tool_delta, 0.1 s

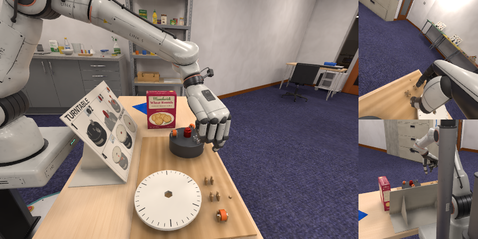R 117 311 462, 0 100 0, 59 0 -81, 19, tips 21 38 177, 21 96 178, 9 61 105, -14 57 94, -30 55 85. Base. Camera 1208, 2 45 89, 100 -5 0

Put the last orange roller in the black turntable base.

R486529502500500509500t500500500i499499500m500500500r500500499l500500500 B500500500
